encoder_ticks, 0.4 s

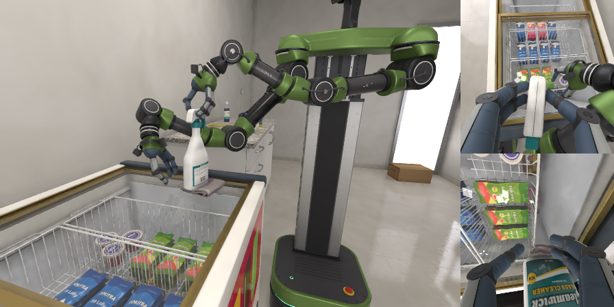R joints 50 41 75 40 -107 145, 502 -598 891, -16 33 -93, -98 -15 12, 40, tips 0 -29 146, 12 28 147, -12 28 146. L joints -65 74 43 4 -68 134, 475 -500 1111, 49 -9 -87, -18 -98 0, 22, tips 0 19 145, 12 -20 147, -12 -20 147. Torso joints 512. Camera 1123 -187 1163, -93 -27 -25, -29 96 1
2615,2515,2897,2502,835,3699,40,0,-29,146,12,28,147,-12,28,146,1310,2886,2540,2090,1271,3571,22,0,19,145,12,-20,147,-12,-20,147,512

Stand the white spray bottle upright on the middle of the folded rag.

2615,2515,2897,2502,835,3698,40,0,-29,146,12,28,147,-12,28,146,1306,2911,2565,2086,1222,3579,56,0,41,146,12,-41,147,-12,-41,147,512
